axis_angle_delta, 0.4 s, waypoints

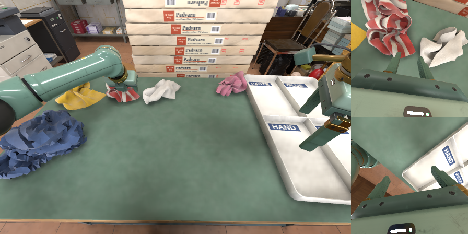R 381 -299 1042, 0 0 -100, 87 -50 0, 110. L 698 204 905, 50 -1 -87, -1 -100 0, 45. Base. Head 0 48. Camera 177 0 1295, 67 0 -74, 0 -100 0

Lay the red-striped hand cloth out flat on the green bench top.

right position: 0.0 0.0 0.0
left position: 3.1 -0.2 -6.9; rotation: 0.05 -0.89 0.45 0.1
base: 0.0 0.0 0.0
head: -0.1 0.0
